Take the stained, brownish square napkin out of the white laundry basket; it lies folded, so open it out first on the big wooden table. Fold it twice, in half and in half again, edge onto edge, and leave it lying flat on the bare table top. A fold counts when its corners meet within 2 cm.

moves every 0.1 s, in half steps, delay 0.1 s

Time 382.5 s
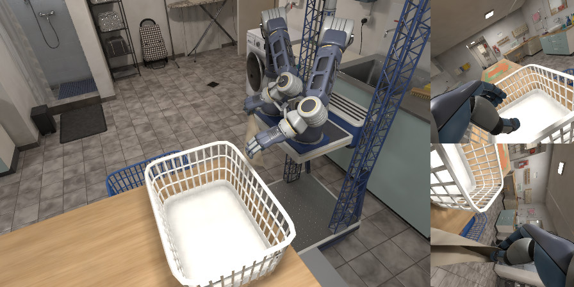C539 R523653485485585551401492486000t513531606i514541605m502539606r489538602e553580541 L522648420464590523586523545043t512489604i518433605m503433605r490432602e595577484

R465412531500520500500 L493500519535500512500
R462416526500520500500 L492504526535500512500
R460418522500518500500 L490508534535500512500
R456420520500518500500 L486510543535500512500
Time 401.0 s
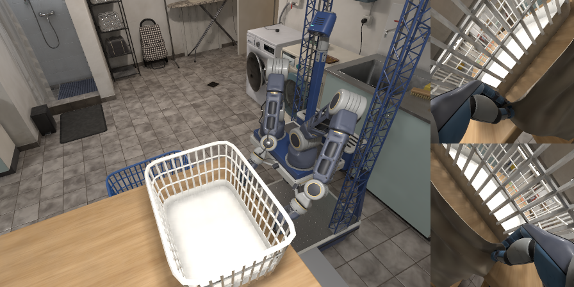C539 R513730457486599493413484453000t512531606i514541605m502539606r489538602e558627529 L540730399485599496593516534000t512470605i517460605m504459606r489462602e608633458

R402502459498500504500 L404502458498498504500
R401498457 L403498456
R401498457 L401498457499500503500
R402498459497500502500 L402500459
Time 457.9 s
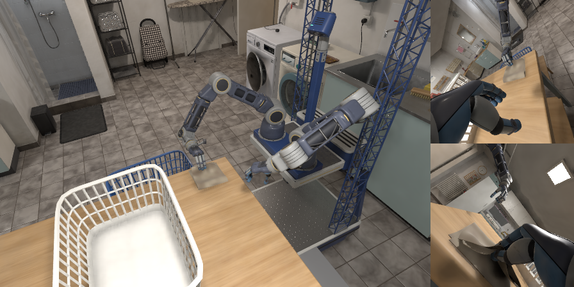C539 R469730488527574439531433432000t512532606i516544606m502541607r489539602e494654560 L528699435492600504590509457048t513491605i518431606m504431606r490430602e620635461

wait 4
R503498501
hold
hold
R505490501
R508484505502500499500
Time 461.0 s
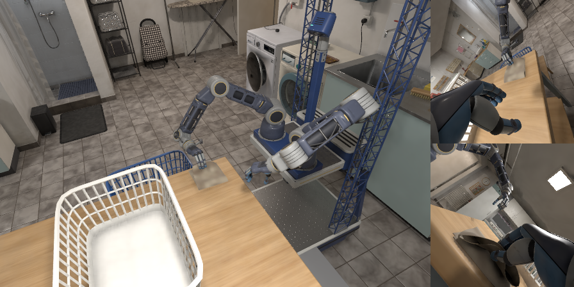C539 R469730490536572441537431438001t513532605i517545606m503545606r489543602e491658560 L528699435492600504590509457048t513491605i518431606m504431606r490430602e620635461

Ri500510499m501510499
R499498505t500495500i500503499m500505499r500506500
R496498512t500499500m500502499
R493498516
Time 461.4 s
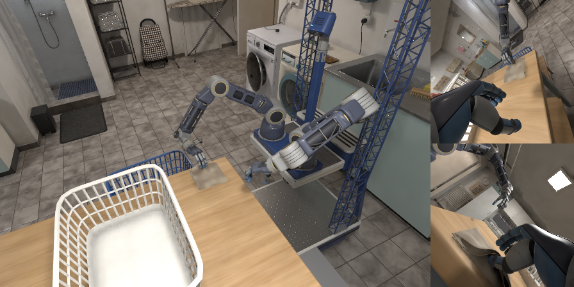C539 R468729491536572441537431438022t513522605i518556605m503556606r489555602e491658560 L528699435492600504590509457048t513491605i518431606m504431606r490430602e620635461

R491498520
R488498523
R486496527
R484492531
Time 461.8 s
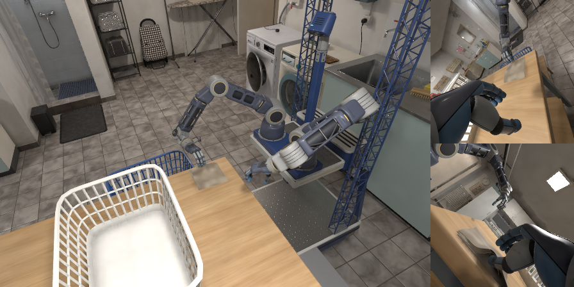C539 R466729495536572441537431438021t513523605i518556605m503557605r489557603e491658562 L528699435492600504590509457048t513491605i518431606m504431606r490430602e620635461

R481488535
R481482535503500501500
R482476532507502503500
R483468526511504507500
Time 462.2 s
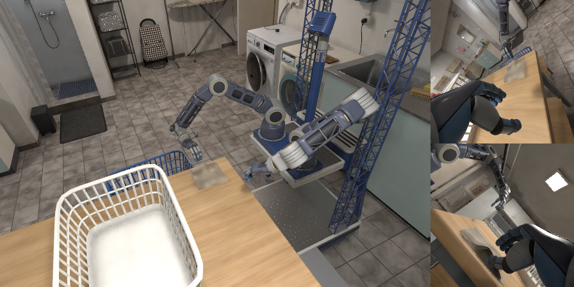C539 R462726502535573442537432437021t513523605i518556605m503557605r489557603e490658565 L528699435492600504590509457048t513491605i518431606m504431606r490430602e620635461

R487464522515506510500
R490466515516506511500
R495472510514504508500
R497484507508502505500
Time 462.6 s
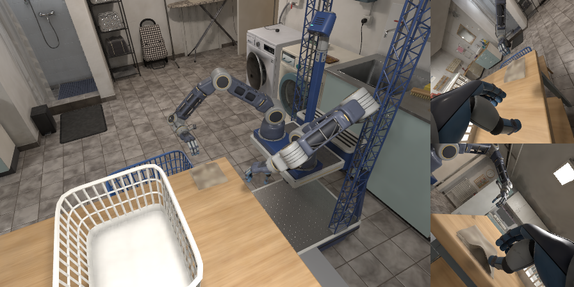C539 R459721506529580448539440430021t513523605i518556605m503557605r489557603e495651565 L528699435492600504590509457048t513491605i518431606m504431606r490430602e620635461

hold
hold
R503498501
R504498500503500501500
R509498495509502504500
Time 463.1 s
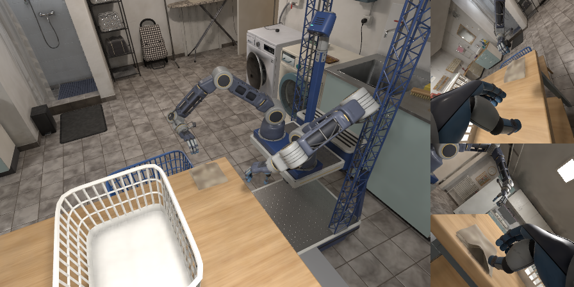C539 R458719507526583450539444427021t513523605i518556605m503557605r489557603e497649565 L527699435492600504590509457048t513491605i518431606m504431606r490430602e620635461

R512498488517502508500
R517500482523504512500
R519502481527504514500
R519502481528504516500
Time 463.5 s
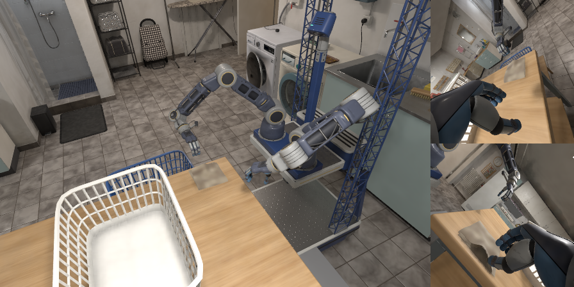C539 R460719505521589460541454421021t513523605i518556605m503557605r489557603e501645562 L528699435492600504590509457048t513491605i518431606m504431606r490430602e620635461

R520504483528504516500
R520508483530504515500
R518512484530504515500
R517516485529502513500
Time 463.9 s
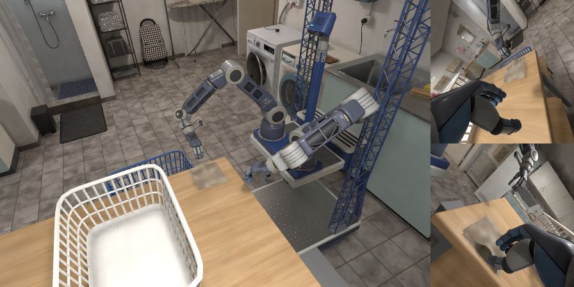C539 R464722501509598482542480411021t513523605i518556605m503557605r489557603e509638555 L528699435492600504590509457048t513491605i518431606m504431606r490430602e620635461

R515520486529502513500
R513524487529502513500
R511524491523502512500
R506522494514500508500e502504487
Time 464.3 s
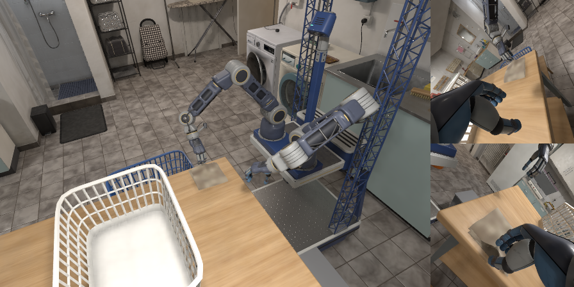C539 R466727498499600503541503409021t513523605i518556605m503557605r489557603e515636548 L528699435492600504590509457048t513491605i518431606m504431606r490430602e620635461

R501520497
R497520499
R499520498
R499516498
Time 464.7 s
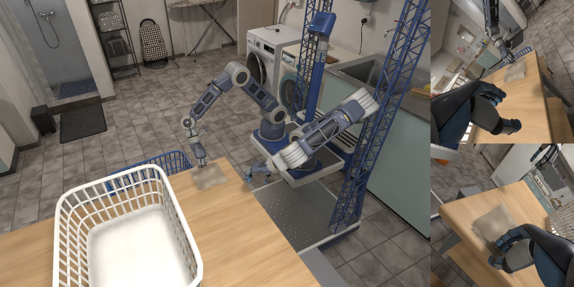C539 R466731498497600507541508409021t513523605i518556605m503557605r489557603e514637546 L528699435492600504590509457048t513491605i518431606m504431606r490430602e620635461

R497508499
R498504501
R501500502
R501490502
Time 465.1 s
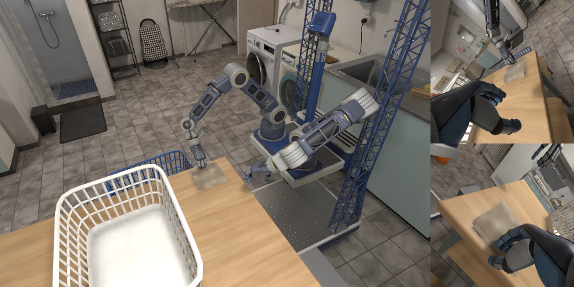C539 R466733497497600507541507409021t513523605i518556605m503556605r489557603e513638546 L528699435492600504590509457048t513491605i518431606m504431606r490430602e620635461

R501478502
R501456502
R500440504496502498500
R495430519487502494500
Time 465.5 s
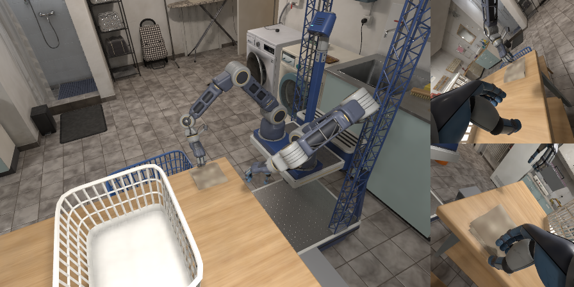C539 R466727497497600506541507409021t513523605i518556605m503556605r489557603e515637546 L528699435492600504590509457048t513491605i518431606m504431606r490430602e620635461

R492428533478504490500
R491442536475504489500
R494460529478504490500
R496480516487502494500
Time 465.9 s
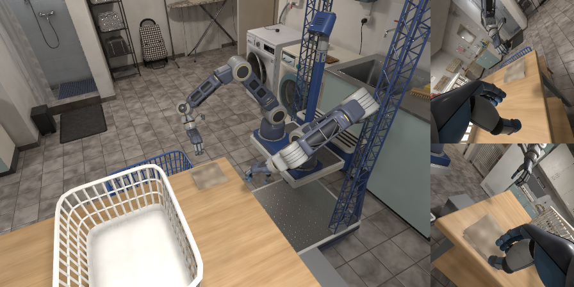C539 R464714503504600491539491408021t513523605i518556605m503556605r489557603e517633553 L528699435492600504590509457048t513491605i518431606m504431606r490430602e620635461

hold
hold
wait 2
R509490511500508500500 L490482492501494502500t500494500i500505500m500505500r500505500
R515482521500516500500 L476462480502488503500
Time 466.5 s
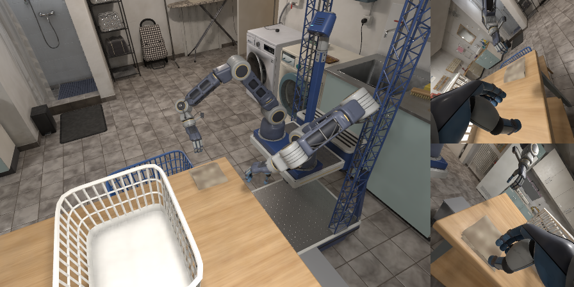C539 R463713504505599488538486408021t513523605i518556605m503556605r489557603e517633555 L528699435492600504590509457048t513491605i518431606m504431606r490430602e620635461

R520470532498526501500 L461442467501480506500t500499500i500501500m500501500
R523462538498532501500 L449432458502474508500t500494499i500503499m500502499
R526458543500534500500 L440428452502470508500t499500500i500501500m500501500
R527460544500536500500 L437432450501470509500t500495500i500504500m500503500
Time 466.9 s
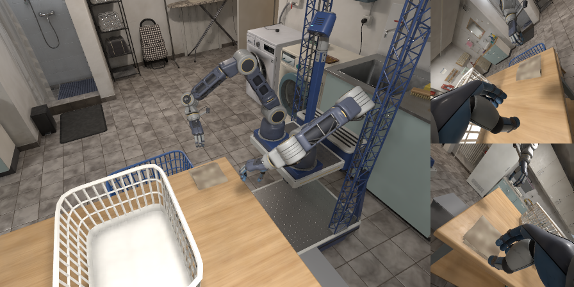C539 R466708509503599486524486404021t513523605i518556605m503556605r489557603e526627560 L521690429489599504594512467040t513487605i518434606m504434606r490435602e615633461

R529460543500536500500 L433436447501468509500t500501500i500500501m500501500
R526460543500534500500 L432440445499466510500
R522466536500528500500 L430442446500466512500i500499500
R518472529500522500500 L429446445500464512500
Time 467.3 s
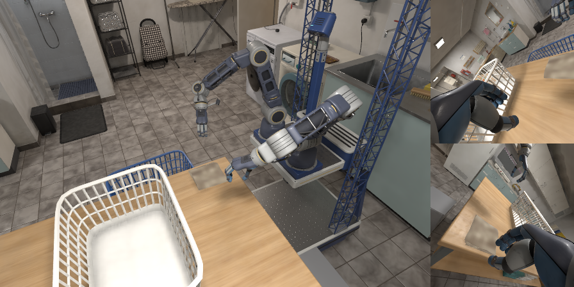C539 R472699519499599486495486401021t513523605i518556605m503556605r489557603e542620565 L505675416481598502598519493036t513485604i518436606m504436605r490435602e603632460

R513480522500518500500 L425452445497464511500
R512484516500512500500 L420458445496466509500
R507490508500506500500 L417470448497468511500
L412484448496472509500
